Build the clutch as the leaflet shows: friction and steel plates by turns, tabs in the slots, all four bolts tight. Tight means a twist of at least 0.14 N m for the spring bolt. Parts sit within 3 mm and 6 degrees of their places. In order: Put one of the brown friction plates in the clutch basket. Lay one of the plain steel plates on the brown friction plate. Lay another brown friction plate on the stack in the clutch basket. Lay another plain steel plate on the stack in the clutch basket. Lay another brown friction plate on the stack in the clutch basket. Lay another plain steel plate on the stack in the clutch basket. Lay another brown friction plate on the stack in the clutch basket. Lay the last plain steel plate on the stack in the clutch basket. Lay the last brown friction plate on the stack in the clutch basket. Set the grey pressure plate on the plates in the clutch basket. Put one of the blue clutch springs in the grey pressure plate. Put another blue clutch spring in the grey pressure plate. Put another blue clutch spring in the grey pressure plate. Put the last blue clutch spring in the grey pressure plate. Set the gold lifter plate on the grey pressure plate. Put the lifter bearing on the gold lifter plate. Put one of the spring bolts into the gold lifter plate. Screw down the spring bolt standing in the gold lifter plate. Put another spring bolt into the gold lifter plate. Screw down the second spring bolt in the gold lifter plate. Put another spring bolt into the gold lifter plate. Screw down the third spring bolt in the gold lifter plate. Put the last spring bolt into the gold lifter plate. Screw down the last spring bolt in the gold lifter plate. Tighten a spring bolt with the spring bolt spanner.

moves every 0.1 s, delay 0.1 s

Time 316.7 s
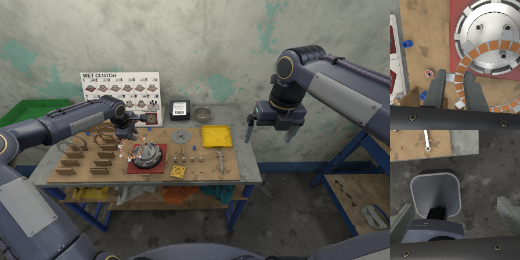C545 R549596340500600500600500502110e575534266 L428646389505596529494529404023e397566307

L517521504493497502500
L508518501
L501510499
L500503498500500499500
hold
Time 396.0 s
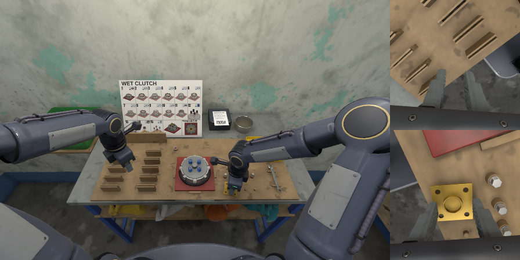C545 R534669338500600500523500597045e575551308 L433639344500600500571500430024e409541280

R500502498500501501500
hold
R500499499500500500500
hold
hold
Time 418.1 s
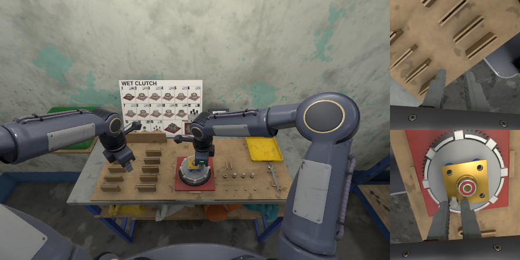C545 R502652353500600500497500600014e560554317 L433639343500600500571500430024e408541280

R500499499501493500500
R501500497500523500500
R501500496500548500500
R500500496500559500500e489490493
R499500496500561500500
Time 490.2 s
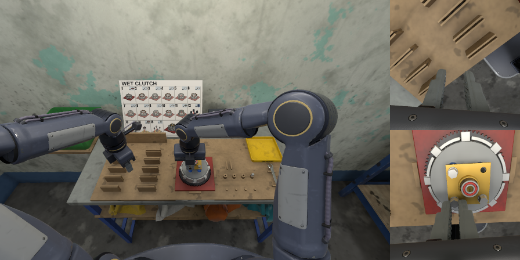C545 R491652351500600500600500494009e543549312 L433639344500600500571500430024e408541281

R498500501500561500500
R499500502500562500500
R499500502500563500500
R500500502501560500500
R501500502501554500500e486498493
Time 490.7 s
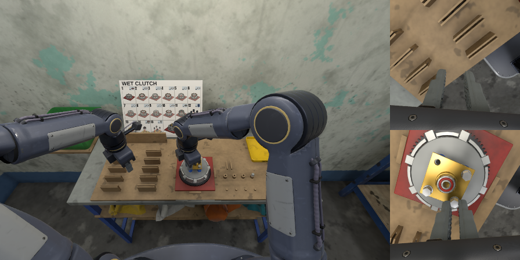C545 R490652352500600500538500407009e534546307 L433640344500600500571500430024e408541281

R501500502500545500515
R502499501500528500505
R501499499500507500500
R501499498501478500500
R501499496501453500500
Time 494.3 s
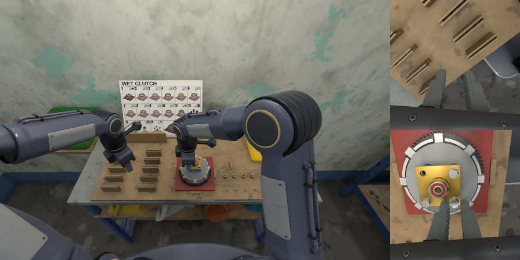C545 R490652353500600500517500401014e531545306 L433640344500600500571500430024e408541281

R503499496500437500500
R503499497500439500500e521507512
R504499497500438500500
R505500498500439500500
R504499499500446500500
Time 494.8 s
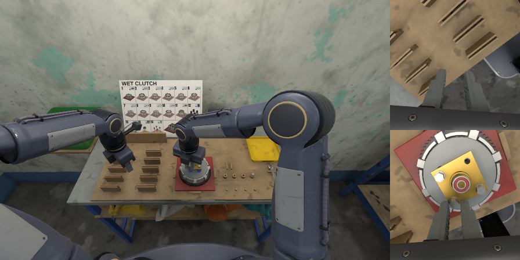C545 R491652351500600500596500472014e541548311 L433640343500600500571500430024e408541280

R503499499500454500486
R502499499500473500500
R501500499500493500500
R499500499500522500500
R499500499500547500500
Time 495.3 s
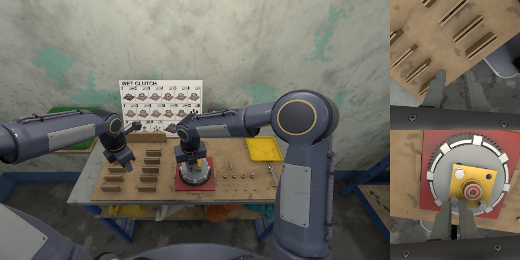C545 R492652351500600500598500521009e546550314 L433640343500600500571500430024e408541280

R498500499500560500500e484494492
R498500500500563500500
R498500501500563500500
R499500502500562500500
R499500502500562500500
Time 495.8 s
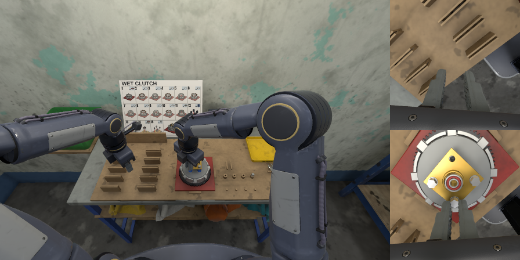C545 R490652352500600500566500425009e538547310 L433640344500600500571500430024e408541281

R500500502500561500500
R501500502500555500500
R501500502500545500514e488499495
R501500501500527500505
R501500499501506500500
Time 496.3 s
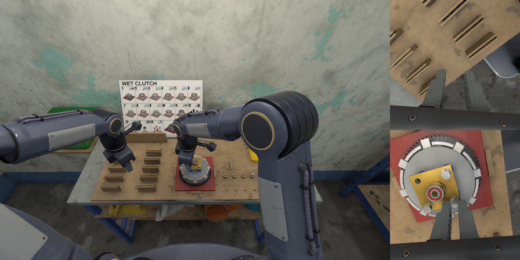C545 R490652353500600500478500403009e529545305 L433640344500600500571500430024e408541281

R501500498501477500500
R501499496500453500500
R502498496500440500500
R502499496500438500500
R502499496500438500500e521506511
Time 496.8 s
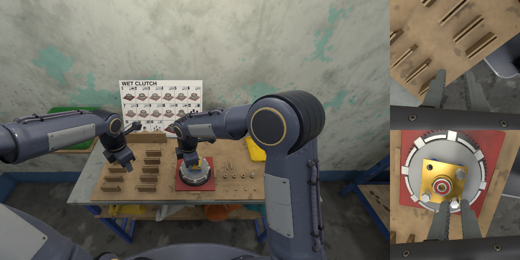C545 R490652352500600500529500404014e533546307 L433640344500600500571500430024e408541281

R503500496500438500500e521507512
R504499497500439500500e520507511
R504499498500440500500
R504499499500446500500
R504500499500455500486
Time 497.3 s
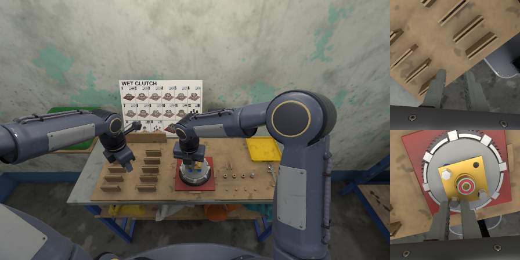C545 R491652351500600500600500493014e543549312 L433639344500600500571500430024e408541280

R503500499500473500500
R501500499500489500500
hold
hold
hold
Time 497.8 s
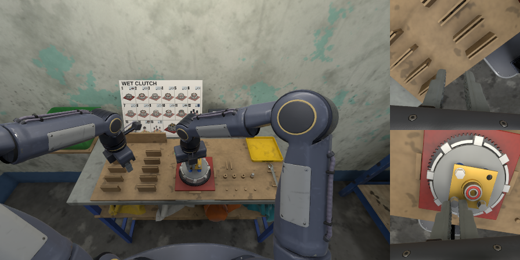C545 R492652351500600500596500527009e547550314 L433639343500600500571500430024e408541280

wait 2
R500499499500525500500
R498499499500550500500
R498499499500560500500
R498499500500562500500e483494491
R498499501500562500500
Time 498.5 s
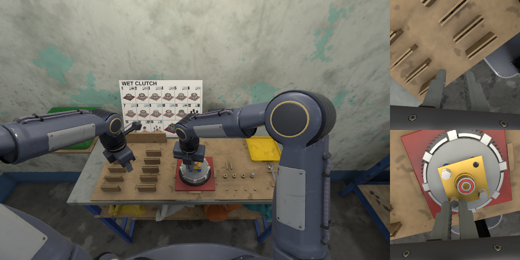C545 R491652351500600500596500472009e542548312 L433639344500600500571500430024e408541281

R499499502500562500500
R499499502500561500500
R500499502500562500500
R501499502501554499500e485498493
R501499502501546499514
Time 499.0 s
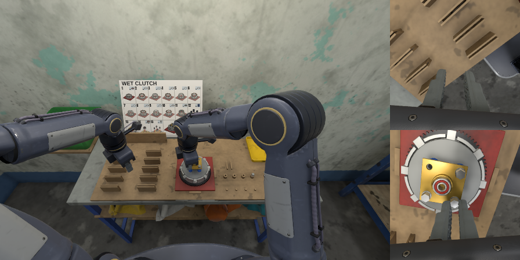C545 R490652353499600500518500402009e532546306 L433639343500600500571500430024e408541280

R502499501500527500505
R501499499500506500500
R501499498500478500500
R501499496501453500500
R502499496500441500500
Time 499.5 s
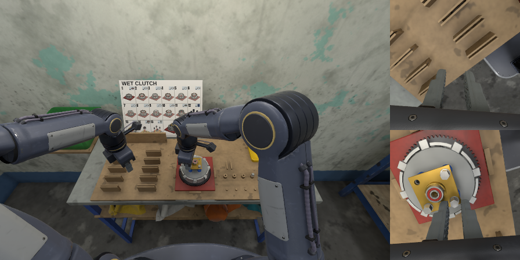C545 R490652353500600500487500401022e530545306 L433639344500600500571500430024e408541281

R502499495500438500500
R503499496500439500500
R503500496500439500500
R504500497500438500500
R504500498500439500500e520508512
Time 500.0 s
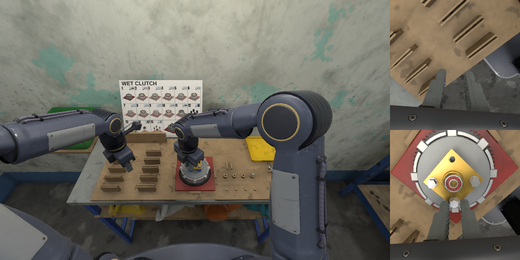C545 R490652352500600500582500442014e539547310 L433639344500600500571500430024e408541280

R504499499500446500500e518508511
R504499499500454500486e514508509
R503499499500472500500
R501500499500494500500
R500500499500523500500
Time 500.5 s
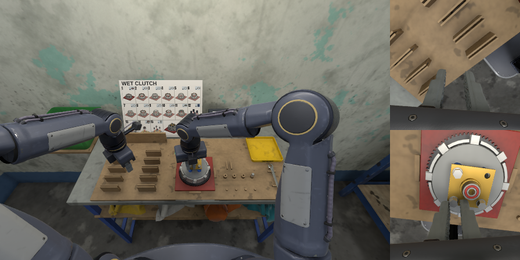C545 R492652351500600500597500525010e547550314 L433639343500600500571500430024e408541280

R498500499500547500500
R498500500500561500500
R498500500500562500500
R498500501500562500500
R499500502500563500500e482496492
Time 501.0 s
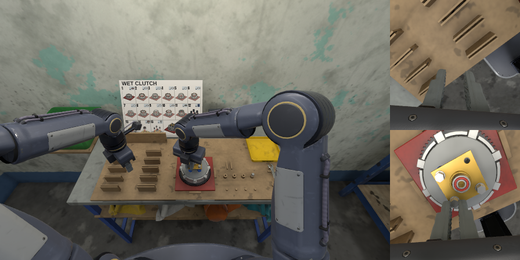C545 R491652351500600500592500461009e540547311 L433639344500600500571500430024e408541281

R499500502500562500500
R500500502500560500500
R501500502500556500500
R501499502500545500514
R502499501501526500505
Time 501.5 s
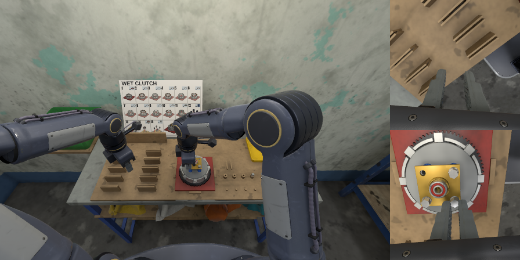C545 R490652353500600500497500400009e531545306 L433639344500600500571500430024e408541281

R501499499501506500500
R501499498500478500500
R501500496500453499500e516503511
R501499496500440500500
R502499496500438500500
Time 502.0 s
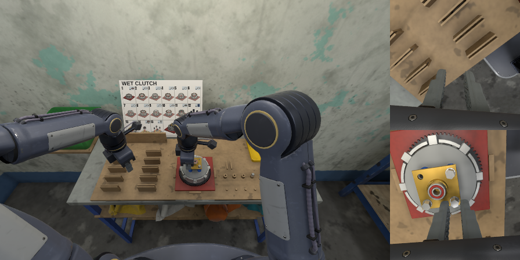C545 R490652353500600500506500400014e531546306 L433639344500600500571500430024e408541281

R503499496500437500500
R503500496500438500500
R504500497500437500500
R504499498500439500500
R504499498500445500500
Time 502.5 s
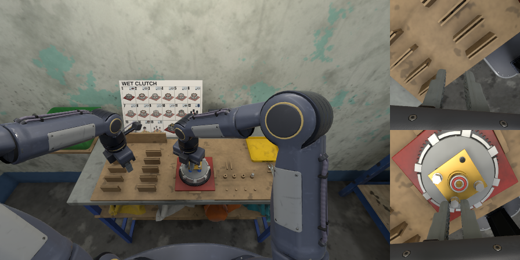C545 R491652351500600500592500462014e541548311 L433640344500600500571500430024e408541281

R504499499500455500486e515508509
R502500499500473500500
R501500499500489500500
hold
hold
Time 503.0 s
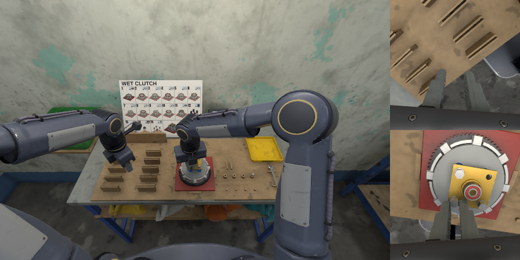C545 R492652351500600500597500526011e547551315 L433640343500600500571500430024e408541280

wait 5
R502499499
hold
hold
R500499499500524500500
R499499499500549500500
R498499499500562500500
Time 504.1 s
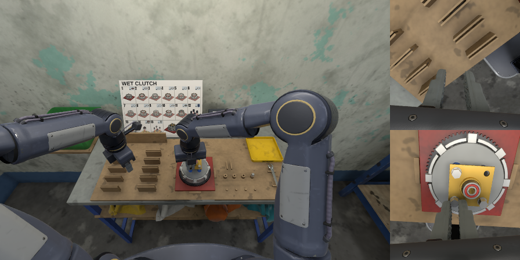C545 R491652351500600500600500505009e546550314 L433640343500600500571500430024e408541280

R498499500500563500500
R499499501500563500500
R499499501500562500500e483496492
R500499502500562500500
R501499502500562500500
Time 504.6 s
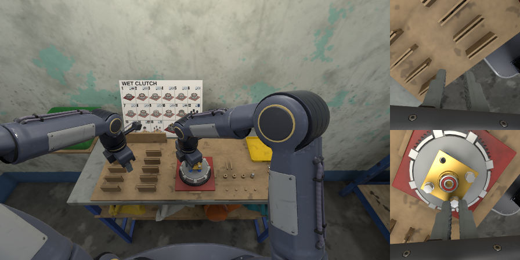C545 R490652352500600500558500419009e537546309 L433640343500600500571500430024e408541280

R502499502500556500500
R502499501500546499515
R502499500500529499505
R502499499500508499500
R502499497500478500500
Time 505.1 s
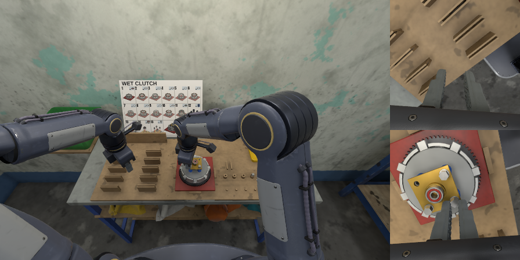C545 R490652353500600500476500403009e529545305 L433640343500600500571500430024e408541280

R502499496500453500500e517503509
R503499495500440500500e521504511
R503499495500436500500e521505511
R504499495500437500500e520505511
R503499496500437500500e519506511
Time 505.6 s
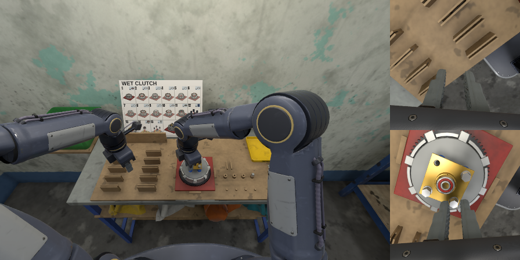C545 R490652352500600500559500419014e536546308 L433639343500600500571500430024e408541280

R504499497500439500500e518507511
R504500498500439500500e518508511
R504499499501446500500e516508510
R504499499500455500486
R502499499500472500500
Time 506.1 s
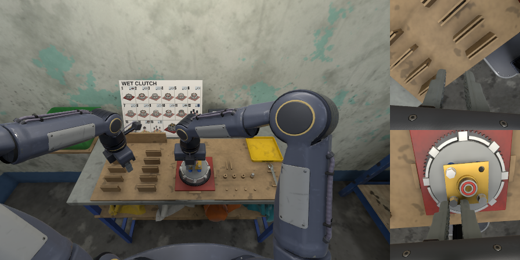C545 R492652351500600500599500510014e545549313 L433639344500600500571500430024e408541280

R501500499500494500500
R499500499500523500500
R498500499500547500500
R498500500500560500500
R498500501500562500500
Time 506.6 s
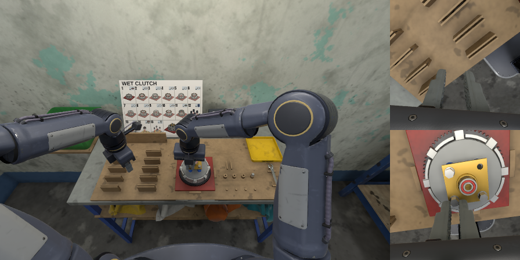C545 R491652351500600500600500494010e544549313 L433639344500600500571500430024e408541281

R499500501500562500500
R499499501500563500500
R500499502500562500500e483496492
R501499502500562500500
R502499502500556500500
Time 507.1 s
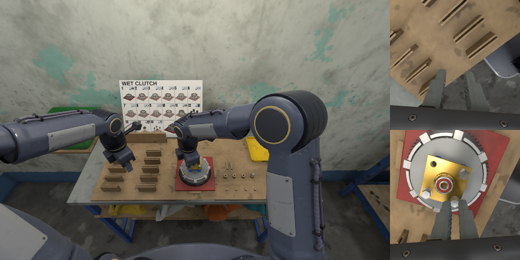C545 R490652352500600500527500404009e535546308 L433640343500600500571500430024e408541280

R502499501500545500514
R502499500500528499505
R502499499500507499500
R501499497501477500500
R501500496500452500500
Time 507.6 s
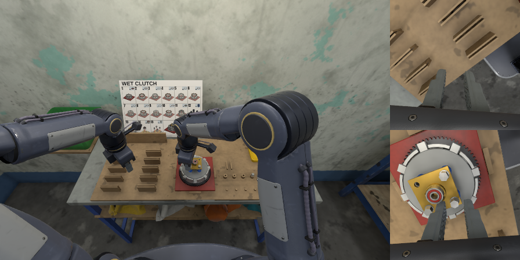C545 R490652353500600500479500402022e529545305 L433640343500600500571500430024e408541281

R502500496500441500500
R502499496500439500500e521506512
R503499496500439500500e521506511
R504499497500437500500e520507511
R504499497500438500500e519507511
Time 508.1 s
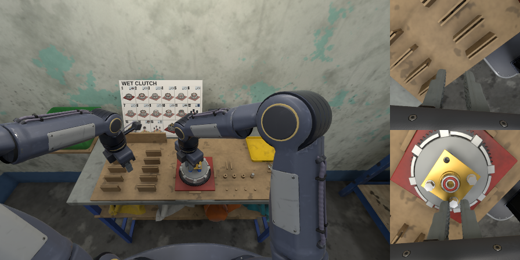C545 R491652352500600500575500434014e538547309 L433639343500600500571500430024e408541280

R504499497500439500500
R504500498500445500500
R503500499500455500486
R502500499500472500500
hold
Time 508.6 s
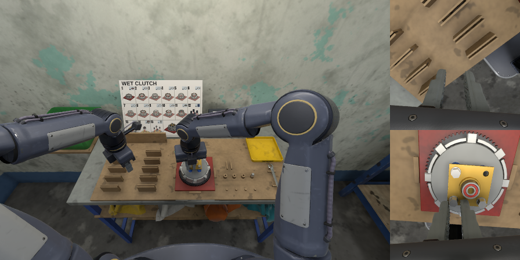C545 R492652351500600500599500517014e546550314 L433639344500600500571500430024e408541280

R501499499500498500500
hold
hold
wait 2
R500499499500525500500
R499499499500550500500
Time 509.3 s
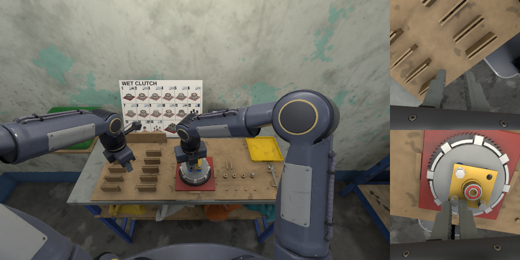C545 R492652351500600500596500527009e547550314 L433639343500600500571500430024e408541280

R498499500500563500500
R498499501500564500500e482494492
R499499501500563500500
R499499502500564500500
R500499502500563499500
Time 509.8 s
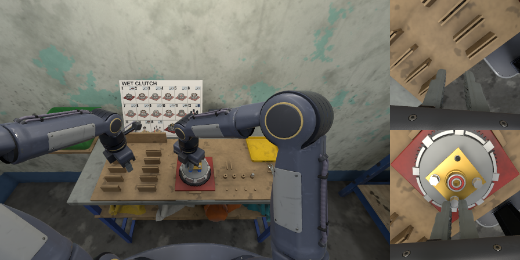C545 R490652352499600500575500434009e539547310 L433640344500600500571500430024e408541281

R501499502500562499500
R502499502500555500500
R503499502500547500514e488499494
R503499500500528499505
R503499499501508499500
